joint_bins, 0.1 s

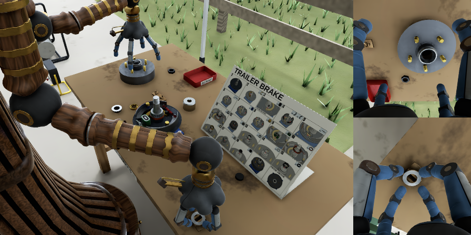R joints 47 -11 0 95 0 -83 -47, 322 -506 35, -1 -1 -100, 100 0 -1, 50, tips 0 -37 178, 33 0 177, 0 33 177, -33 0 177. L joints 5 6 1 92 0 -98 -52, 580 293 145, 0 -1 -100, -69 72 0, 195, tips 0 110 179, 110 0 179, 0 -109 178, -110 0 179. Torso joints 673. Base. Camera 22 -794 797, 45 60 -66, 81 -59 0

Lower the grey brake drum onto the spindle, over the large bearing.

128 128 128 126 128 129 128 75 128 128 128 128 128 128 128 128 128 128 128 128 131 131 130 119 128 134 123 255 128 128 128 128 128 128 128 128 128 128 128 128 128 128 128 128
